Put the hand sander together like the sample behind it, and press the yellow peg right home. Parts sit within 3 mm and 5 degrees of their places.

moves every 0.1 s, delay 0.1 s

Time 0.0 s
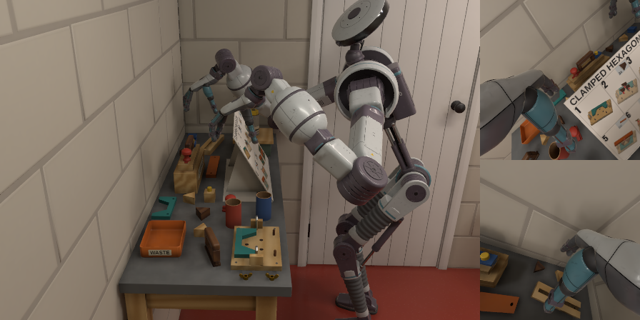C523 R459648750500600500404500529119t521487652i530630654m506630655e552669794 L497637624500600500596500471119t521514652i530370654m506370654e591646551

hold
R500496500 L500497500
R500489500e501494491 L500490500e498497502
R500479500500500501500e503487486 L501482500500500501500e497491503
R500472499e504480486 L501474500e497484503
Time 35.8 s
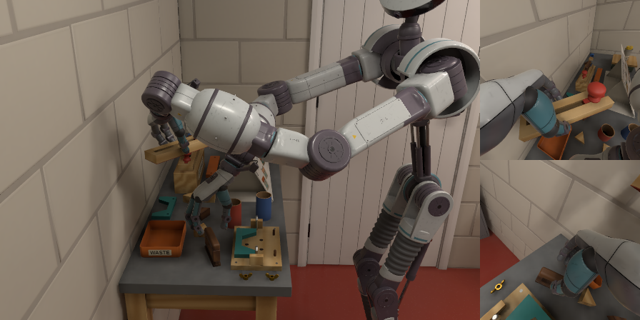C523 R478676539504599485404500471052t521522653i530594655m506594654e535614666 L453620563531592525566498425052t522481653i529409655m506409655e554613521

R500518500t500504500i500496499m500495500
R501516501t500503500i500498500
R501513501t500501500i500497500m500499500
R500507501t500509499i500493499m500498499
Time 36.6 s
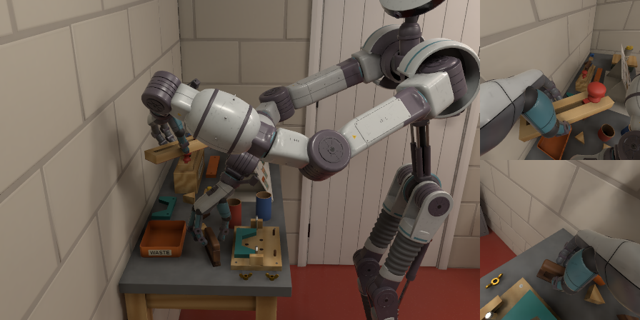C523 R478686540504599485404500471033t522531653i530585654m506586654e537619666 L453620563531592525566498425052t522481653i529409655m506409655e554613521

Rt500502500i500495500m500496500
Rt500505500m500495500 Lt502467493m500512496
Rt500504500i500495500m500495500
Rt500503500i500495500m500495500
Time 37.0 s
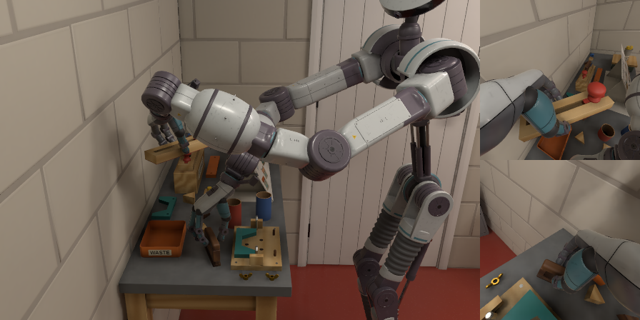C523 R478686540504599485404500471027t522534653i530581655m506582654e537619666 L453620563531592525566498425051t522481653i529409655m506409654e554613521

Rt500503500i500495500m500495500
Ri500495500m500495500
Rt499499500i500500499m500495500
Rt500504499i500497499m500499499
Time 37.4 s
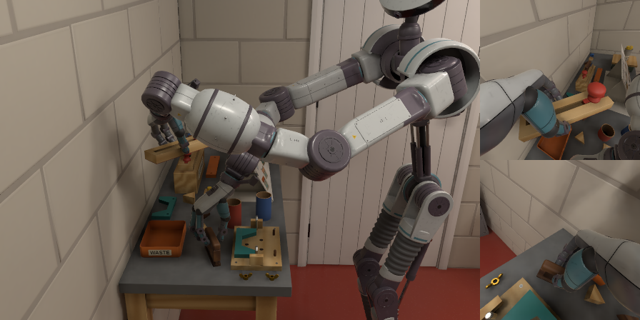C523 R478686540504599485404500471021t522535653i530576655m506577655e537619666 L453620563531592525566498425051t522481653i529409655m506409654e554613521

Rt501514496i500492497m500498498
R500499501500501500500t502522494i500486496m500495498e498496501
R499490505500502500500t502523493i499485495m500493497
R497481513500504500500i499485495 Lt501467493
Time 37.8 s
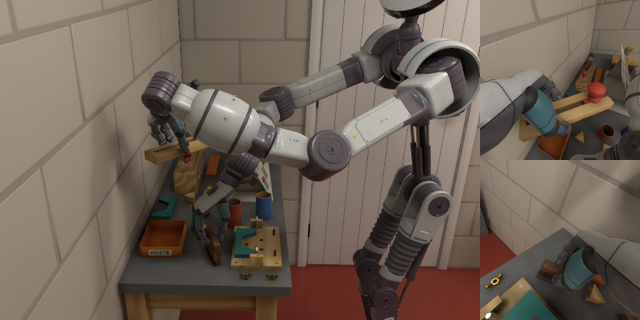C523 R478686540504599485404500472019t522537653i530576654m506577654e537619666 L453620563531592525566498425051t522481653i529409655m506409654e554613521

R496473528499510500500m500492497
R496472543499517500500e493490533
R496475553500521499500m501493497e494491537
R495478558500523499500e496494538
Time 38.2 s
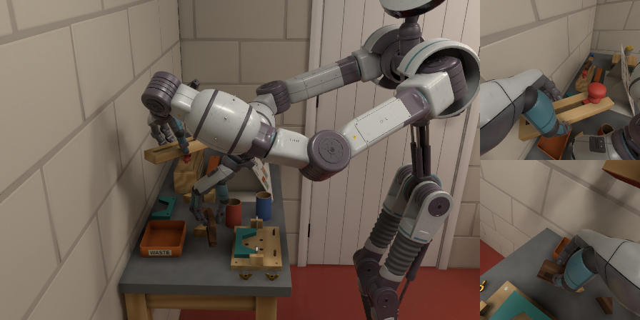C523 R477675554501599483400499490018t521537653i529575654m505576654e535615676 L453620563531592525566498425052t521481653i529409655m506409654e554613521

R495483561500524499500e497497538
R495485562501524500500e499497536
R494483562501524500500e500496534
R493480563501525499500e501495533 L500499500
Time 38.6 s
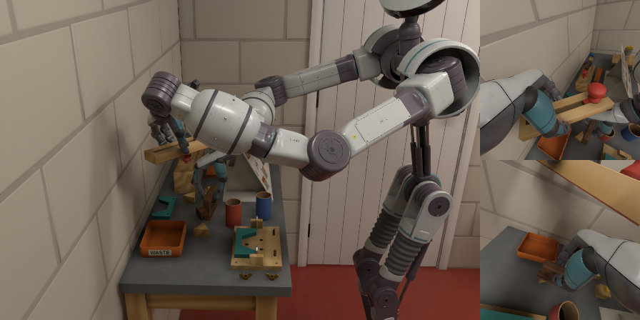C523 R475667580495598483403499525018t521537653i529575654m506576654e534614693 L453620563531592525566498425052t521481653i529409655m506409654e554613521

R493478563501524499500e502494531 L499508501500498500500
R492476561501523499500e502492529 L496518503500496500500
R493475555501522499500e502491525 L492530505500494500500
R494476547501521499500e501491519 L490539506500492500500
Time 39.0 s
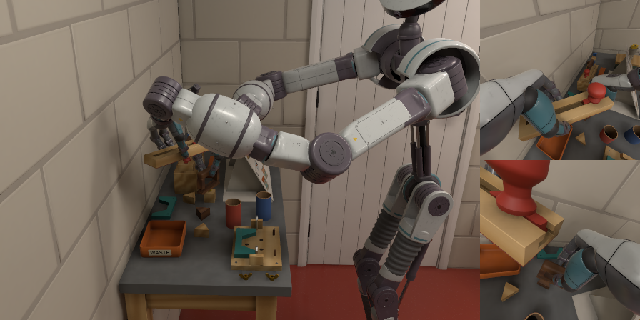C523 R472657606489598484418500557018t521537653i529575654m506576654e535612707 L452625564530592526569498428052t521481653i529409654m506409654e554615521

R493481527501516500500 L490543507500491500500
R491489507501510500500 L490543507500491500500
R493496495 L490545508500491500500
R495499493 L490546508500491501500
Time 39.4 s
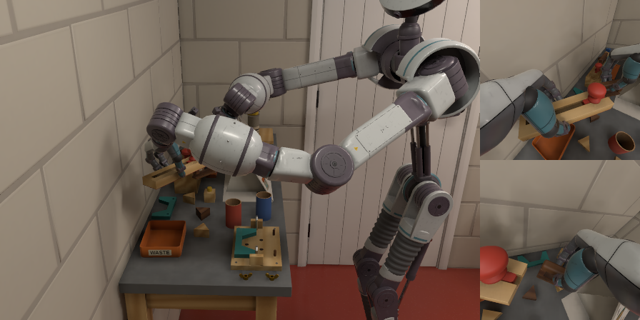C523 R469651616486598486430500571018t521537653i529575654m506576654e535609711 L448641567528592529577497436052t521481653i529409655m506409654e557624522

R498500496 L491543510500491501500
L493539511500491501500
L495529508500493501500
L496520505500496501500
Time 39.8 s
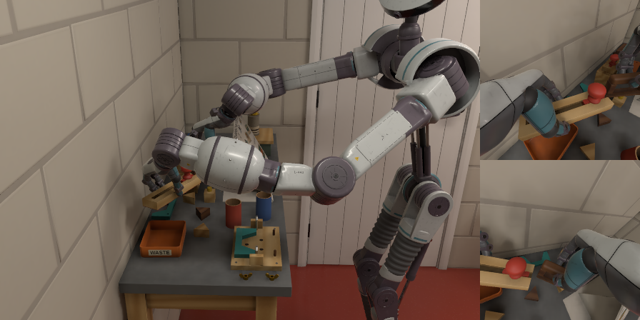C523 R468651614487598487431500572018t521537653i529575654m506576654e535609709 L443662572523592532585497448052t521481653i529409655m506409654e561633525

L497509502500498501500
hold
hold
hold
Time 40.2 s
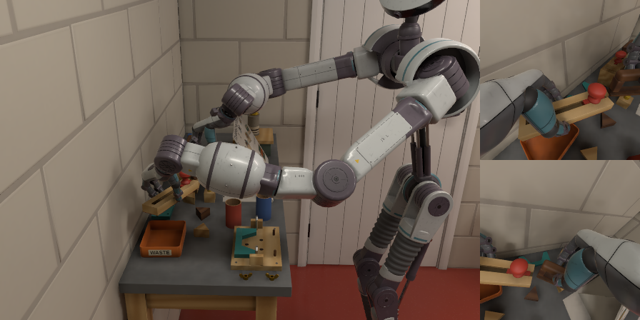C523 R468651614487598487431500572018t521537653i529575654m506576654e535609709 L442666572521592533586498450052t521481653i529409655m506409654e562636526

L501499500
R500501498500501500500
R500503497499502500500
R500503497499502501500
R500503498499502501500
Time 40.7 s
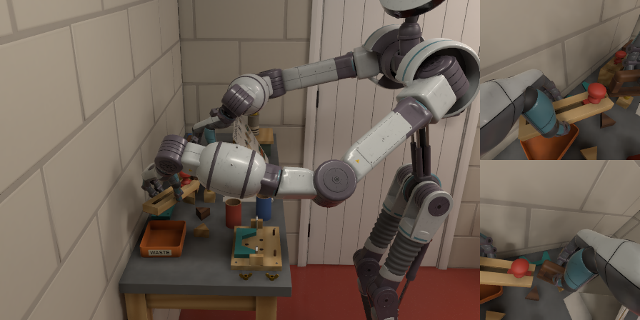C523 R468652614486598487432500573018t521537653i529575654m506576654e535610708 L442666572521592533586498450052t521481653i529409655m506409654e562636526

R499501497
R498500495500501500500
R498500494
R499502495
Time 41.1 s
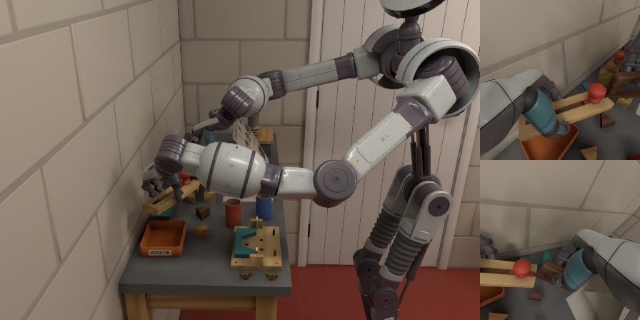C523 R467652612485598486433500574018t521537653i529575654m506576654e535610706 L442666573521592533586498450052t521481653i529409655m506409654e562636526

R500503498
R501503499500499500500
R502501499500498501500
R502500499500496501500
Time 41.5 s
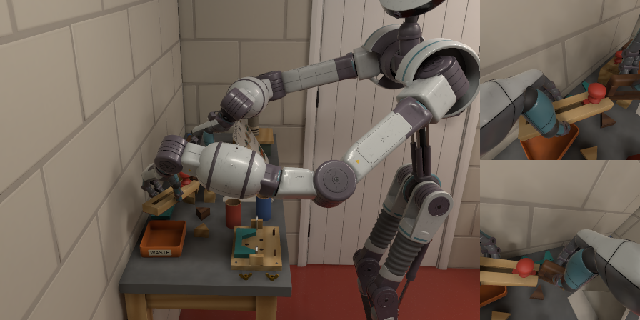C523 R467654611486598487433500574018t521537653i529575654m506576654e534611704 L442666572521592533586498450052t521481653i529409655m506409654e562636526

R501499500500493500500
R498499500500491500500e500494511
R495498501500489500500
R494499501500489500500
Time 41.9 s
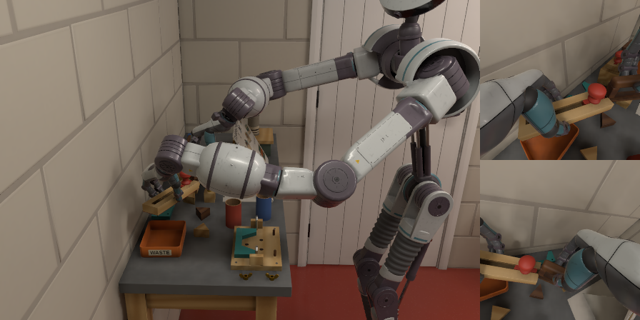C523 R467653610486598486426499568018t521537653i529575654m506576654e535610707 L442666572521592533586498450052t521481653i529409655m506409654e562636526

R495499501499490500500
R496499500499491500500
hold
hold
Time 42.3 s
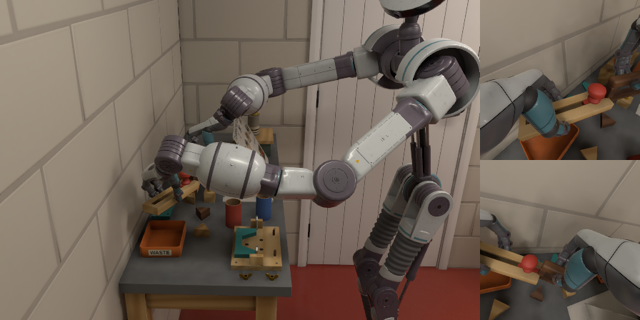C523 R465653611489598483417500556018t521537653i529575654m506576654e535609712 L442666572521592533586498450052t521481653i529409655m506409654e562636526

hold
R499499499
R496499496501498500500
R494499491501496500500t503522493
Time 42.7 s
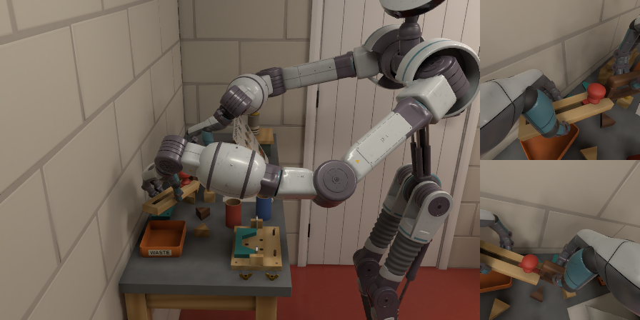C523 R464653610489598483416500554018t521537653i529575654m506576654e535609712 L442666572521592533586498450052t521481653i529409655m506409654e562636526

R491499485501496499500
R490499480e495494480
R489498477500499500500
R488497477500499501500
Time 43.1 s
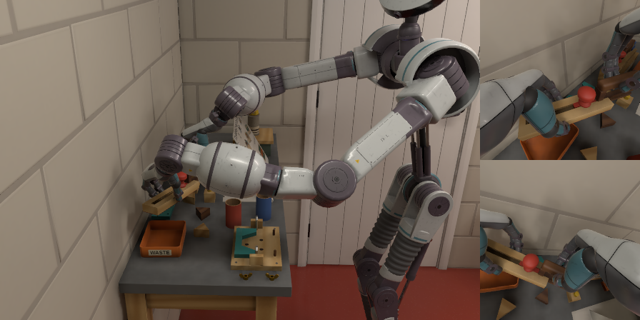C523 R460653604491598484414500551018t522537653i529575654m506576654e534607706 L442666572521592533586498450052t521481653i529409655m506409654e562636526

R488498477
R488498478
R487499478500500500500
R487499478
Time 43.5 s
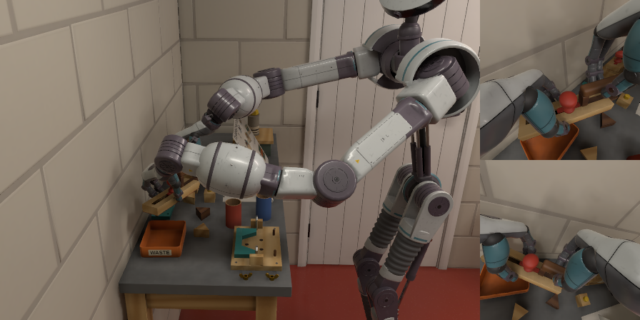C523 R455652594491598484413500550018t522537653i529575654m506576654e532606695 L442666572521592533586498450052t521481653i529409654m506409654e562636526

R490499480e498494476
R493499484e498494481
R496499491500500501500
hold
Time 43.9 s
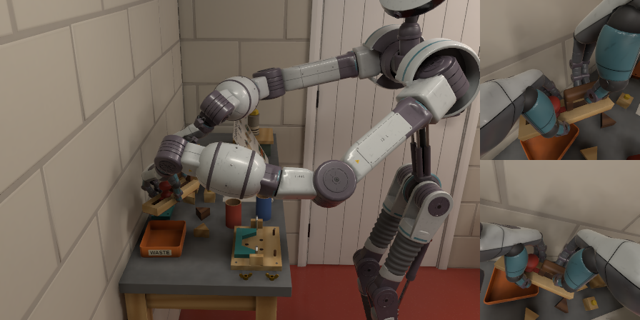C523 R451652586491598485413500550018t522537653i529575654m506576654e531604685 L442666572521592533586498450052t521481653i529409654m506409654e562636526

hold
R500499501
Rt502517495i500489496m500495498
Rt501506499i500496499m500498499
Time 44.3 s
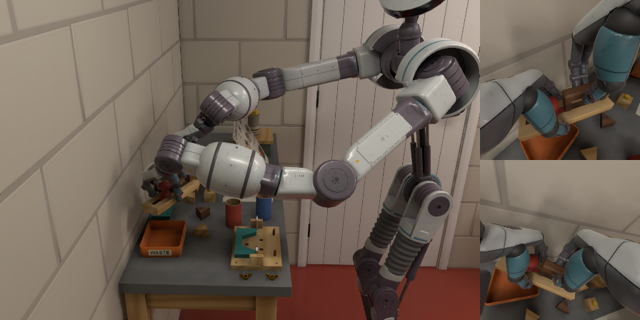C523 R450652586491598484413500550018t522537653i529575654m506576654e531604684 L442666573521592533586498450052t521481653i529409654m506409654e562636526

R500499499t500499500i500501500m500501500
R500498500
R501497500i500501500m500501500
R501492500t500500499
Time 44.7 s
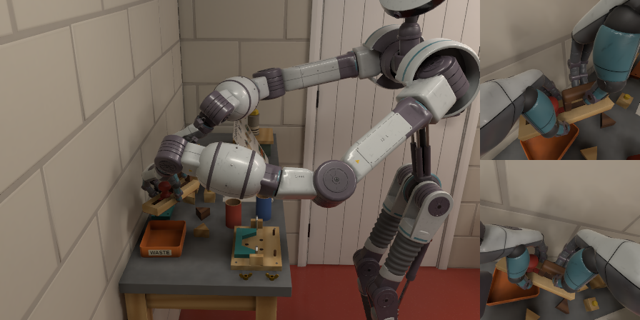C523 R450652586491598485413500550022t521535653i530577655m506578654e531604684 L442666572521592533586498450052t521481653i529409654m506409654e562636526

R500485500t500498500i500503500m500503500
R499477500t500493500i500509500m500508500
R500473501t500492501i500509500m500508500
R500476501t500496500
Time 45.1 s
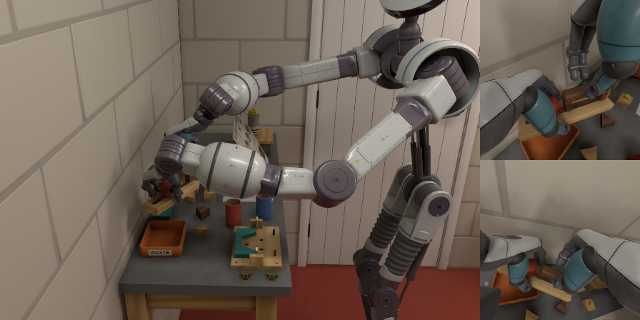C523 R450644586491598484413500550032t521531653i530584655m506584654e530601684 L442666572521592533586498450052t521481653i529409655m506409654e562636526

R500483500e498488499
R500491500t500501500
hold
hold
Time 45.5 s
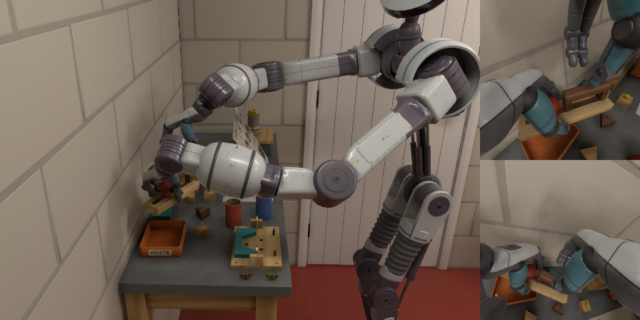C523 R450638586491598484413500550038t521528653i530587655m506587654e530597684 L442666572521592533586498450052t521481653i529409655m506409654e562636526

hold
hold
Rt500496501i500506501m500496498
R501500500t500483503i497520503m501480484
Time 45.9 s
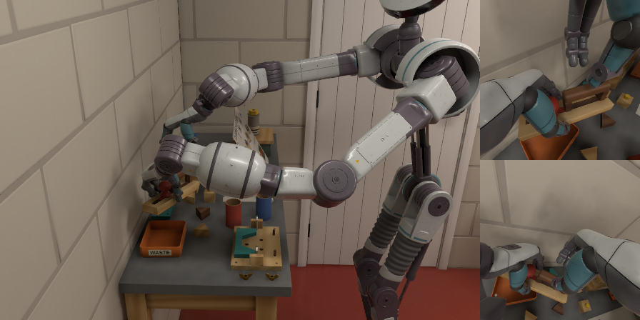C523 R450638586491598484413500550038t521529653i530588655m506587654e530597684 L442666572521592533586498450052t521481653i529409655m506409654e562636526

Rt500469501i494531501m501472464
Rt500466498i493529497m502477453
Rt500475496i495521495m501489464
Rm501496478
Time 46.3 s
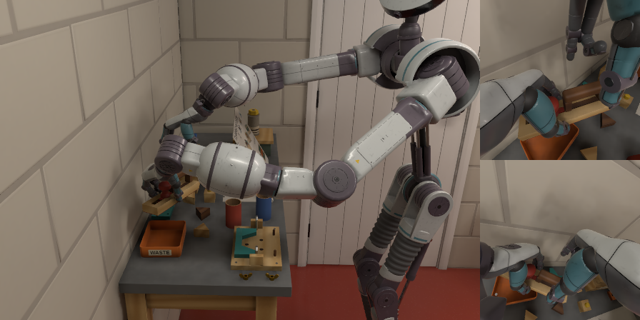C523 R450638586491598484413500550074t521494654i523622655m508556609e530597684 L442666572521592533586498450052t521481653i529409655m506409654e562636526

Rm501499489
hold
Rm500500498
Re498486502
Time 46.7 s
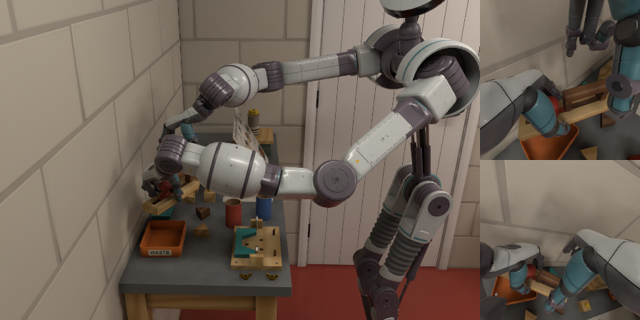C523 R450638586491598484413500550085t521486652i522630653m509555593e530597684 L442666572521592533586498450052t521481653i529409655m506409654e562636526

Re496472503
Re496465503
Re497466502
Re498465500
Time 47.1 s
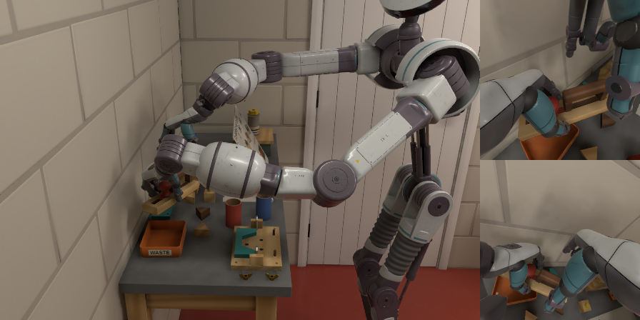C523 R450638586490598485413499550085t521486652i522630653m508554593e529587685 L442666572521592533586498450052t521481653i529409655m506409654e562636526

Re499465498
Re501465496
Re502466494
Re503465493
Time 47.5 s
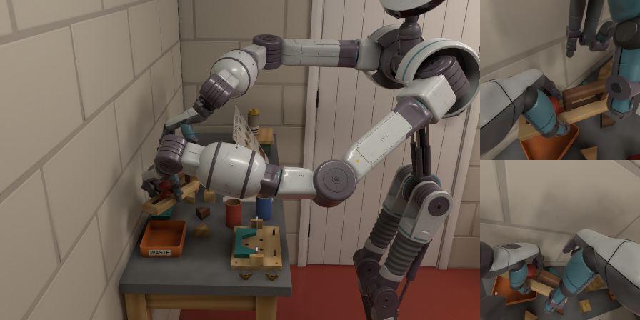C523 R450639586490598485413499550085t521486652i522630653m508554593e528573685 L442666572521592533586498450052t521481653i529409655m506409654e562636526

Re503466491
Re503473492
hold
hold
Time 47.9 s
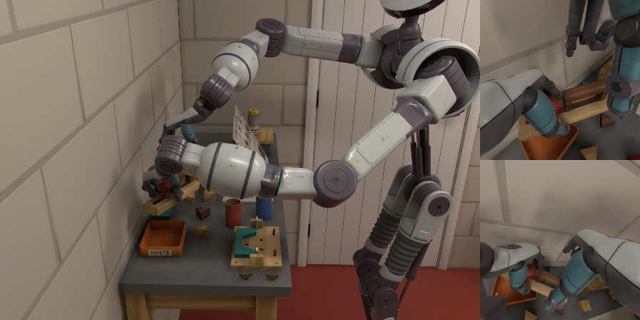C523 R450638586491598485413500550085t521486652i522630653m508554593e530559682 L442666572521592533586498450052t521481653i529409655m506409654e562636526

hold
hold
hold
R500500511500502500500t500508501i500497501
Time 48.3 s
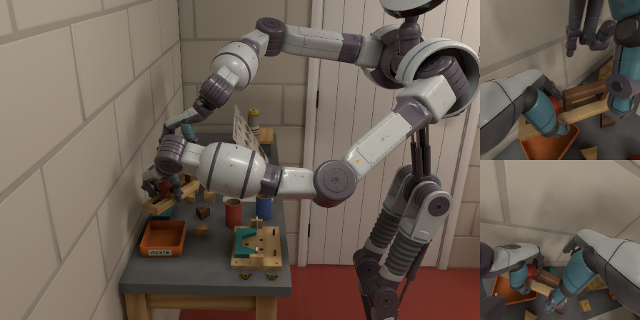C523 R450638586491598484413500550085t521486652i522630653m508554593e530558682 L442666573521592533586498450052t521481653i529409655m506409654e562636526

R500502525500504500500t500511501i499494502
R499504541499506500500t500513501i500491502e500496531
R498505553499507500500t500511500i500490501e502495539
R498505561499508500500t500511500i500490500e503496545
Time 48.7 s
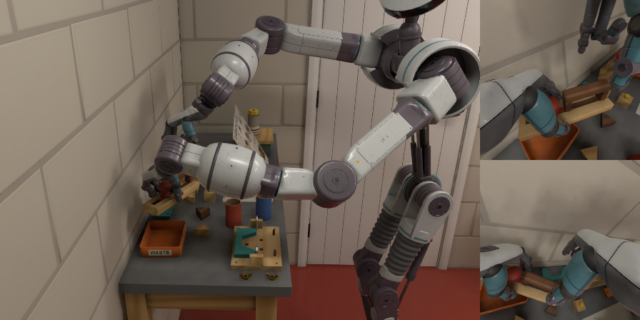C523 R450640598489598485417500556068t521499653i521621655m508554593e530558689 L442666572521592533586498450052t521481653i529409655m506409654e562636526

R499505563499509500500t500510500i500490499e505498547
R500507564499510500500t500509497i500490499e507500546
R500505563500510500500t501510491i500490497e509499545
R498505562500509500500t502511484i500490492e510500542
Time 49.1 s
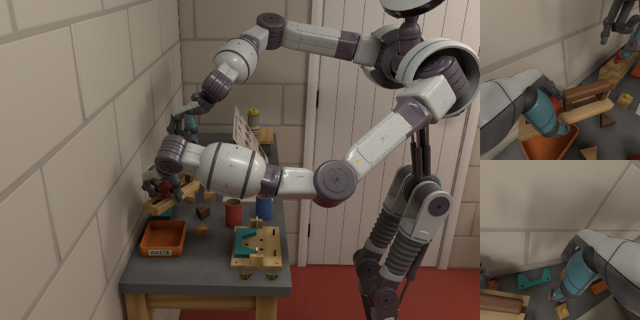C523 R450642626486598484425500567047t522513651i522607654m508554593e532557710 L442666572521592533586498450052t521481653i529409655m506409654e562636526

R497509562499509499500t502509484i502491487e510503540
R496509563499510500500t502507489i503492484e512503540
R498508564500510500500t501506496i503492490e514503540
R499509563500509500500t500503498i500500501e515504539
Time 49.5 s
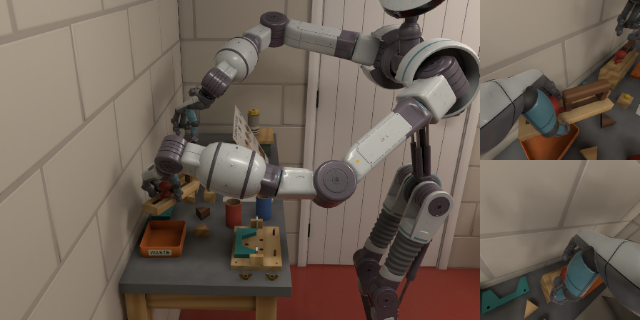C523 R449645653484598485436501576028t525525634i524593637m508554593e538557728 L442666572521592533586498450052t521481653i529409655m506409654e562636526

R499508562499509500500t500507498i500497501m500500497e516504537
R498508561499510501500t500498500i500498498m501500500e517505534
R496508561500510501500t500500501m500500501e517506531
R497513563500509500500e516507530
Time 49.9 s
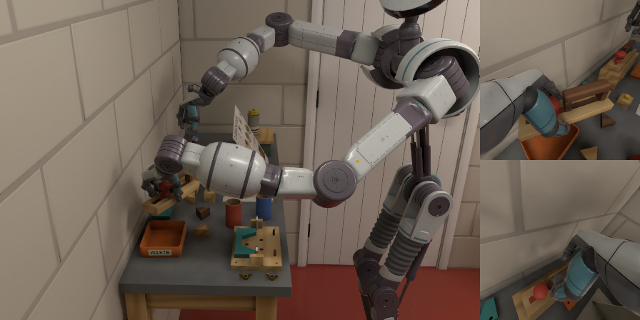C523 R448649679481597486447501585023t524528633i525590636m509554592e545559744 L442666572521592533586498450052t521481653i529409655m506409654e562636526

R497517564500509500500t500501500i501497499e517509530
R498518563500509501500t500505498i501492498m500500497e517511528
R497516561499509501500t500500499i500499500m500500499e517510525
R499520559499509501500t500499500m500500501e515511521
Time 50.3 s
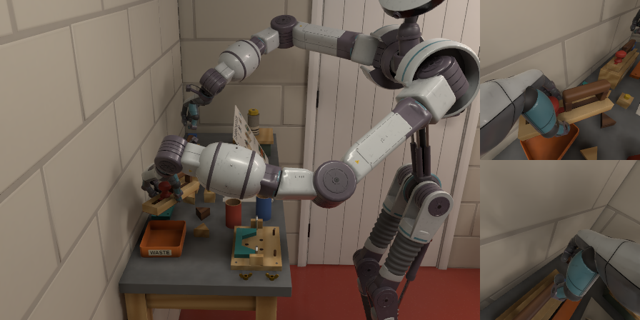C523 R447655707478597488458502591018t524531632i526584634m508554591e553563757 L442666572521592533586498450052t521481653i529409655m506409654e562636526

R500521558500509501500t500498501e514512519
R499520557500509501500m500500501e513512518
R498522559500509501500e512513516
R497524560500509501500e510514513
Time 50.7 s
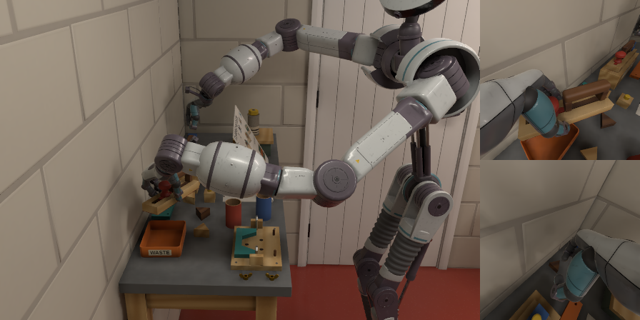C523 R447665732477597490471503596021t524529633i525588635m508554593e559568765 L442666572521592533586498450052t521481653i529409655m506409654e562636526

R495519560500509502500e510512511
R498520560500509501500e509512510
R501524559500509501500e508514509
R501526558500509501500e506516507
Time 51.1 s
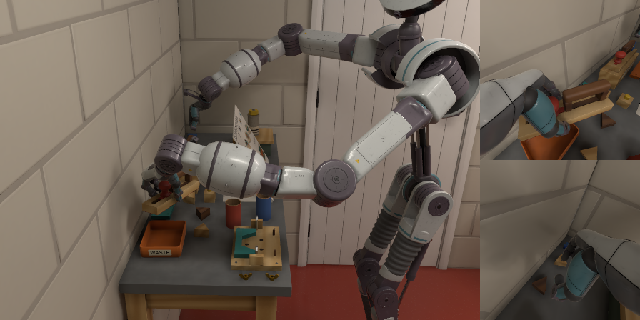C523 R446674758474596493484503599022t524529633i525588635m508554593e563573770 L442666572521592533586498450052t521481653i529409655m506409654e562636526

R498523559500509502500e504515504
R498522559500509502500e502515501
R498521558500509502500e499516499
R497516551500508501500e497515497
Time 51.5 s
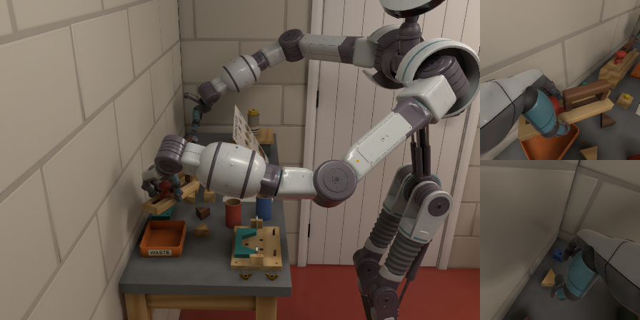C523 R446683780472596495495504600022t524529633i525588635m508554593e565580772 L442666572521592533586498450052t521481653i529409655m506409654e562636526

R497513542501506501500e496514495
R497507528501504501500
R500504516501503501500
hold
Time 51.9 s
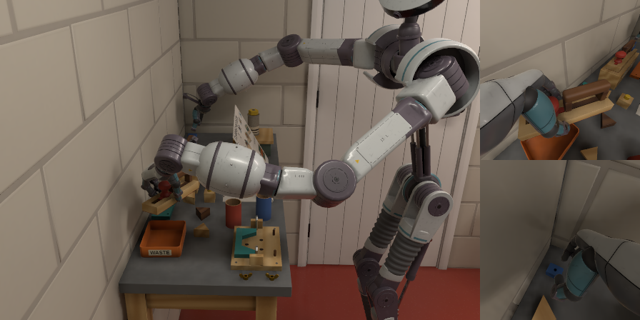C523 R445689800471596498505504600022t524529633i525588635m508554593e564586771 L442666572521592533586498450052t521481653i529409655m506409654e562636526

R501501501
hold
R500500500500500500500
R500502500
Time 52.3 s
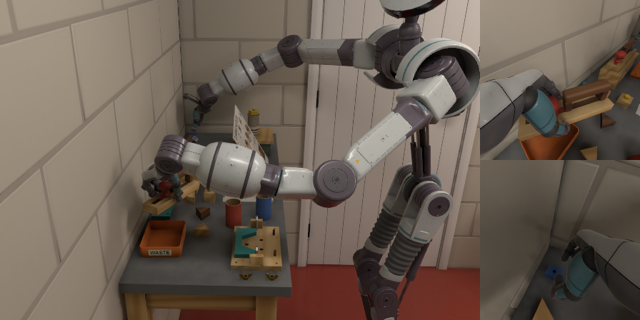C523 R446689801471596499506503600022t524529633i525588635m508554593e564587770 L442666572521592533586498450052t521481653i529409655m506409654e562636526

R499507501
R499514502
R499519502 Lt503467493m500511498
R499519502
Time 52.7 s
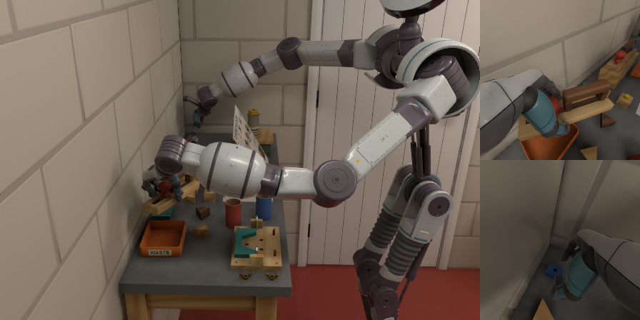C523 R445694801471596498506503600022t524529633i525588635m508554593e563589769 L442666572521592533586498450052t521481653i529409655m506409654e562636526

R498516501
R499514500
R499508499
hold
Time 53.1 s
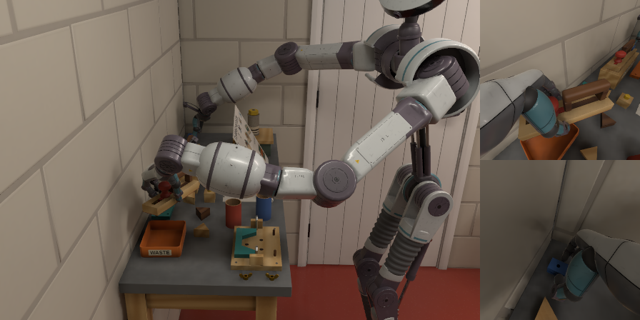C523 R445700801471596498506503600022t524529633i525588635m508554593e561594766 L442666572521592533586498450052t521481653i529409655m505409655e562636526

hold
R501500500
hold
hold
R501499500504500500500e497496498
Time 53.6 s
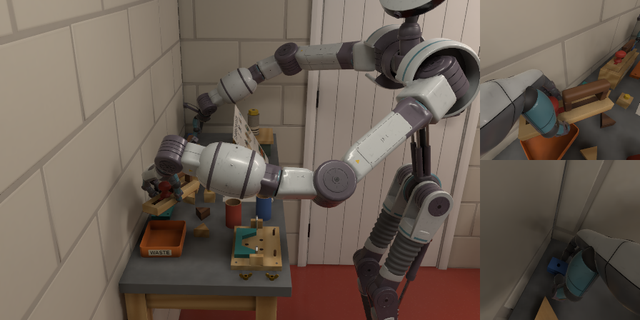C523 R445701801471596499506503600022t524529633i525588635m508554593e561594766 L442666572521592533586498450052t521481653i529409655m505409655e562636526

R502498500507500500500e496495496
R501499499505500500500
R500499500502500500500
hold
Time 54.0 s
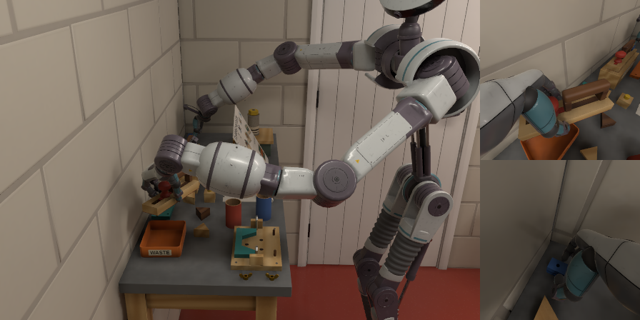C523 R445700802471595505506497600022t524529633i525588635m508554593e560593765 L442666572521592533586498450052t521481653i529409655m505409655e562636526

hold
Rt500502500i500498500
R500499500t500505500i501495500
hold
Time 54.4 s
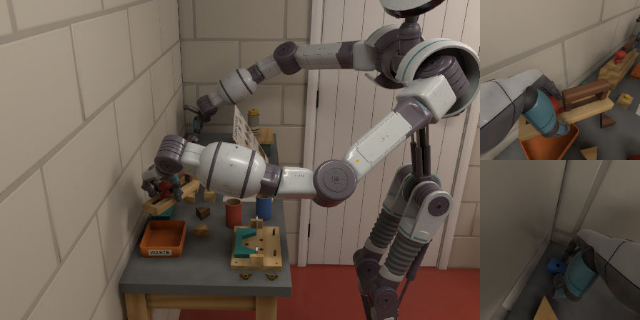C523 R445700802471596505506496600020t524530633i525587635m508554593e560593765 L442666573521592533586498450052t521481653i529409655m505409655e562636526

Ri501495500
Ri500495500
Rt500499500i499500500
Rt500500499i500498499m500500499
